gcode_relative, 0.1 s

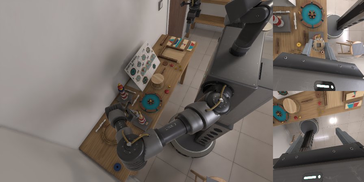R 340 -348 504, 0 0 -100, 0 -100 0, 110. L 450 348 265, -13 -48 -87, -96 26 0, 39. Base. Camera 166 597 1118, 36 -41 -84, -87 -48 -14

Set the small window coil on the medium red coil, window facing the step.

T2 G91 G1 X0.0 Y0.0 Z0.0 A0.0 B0.0 C0.0 S29.5
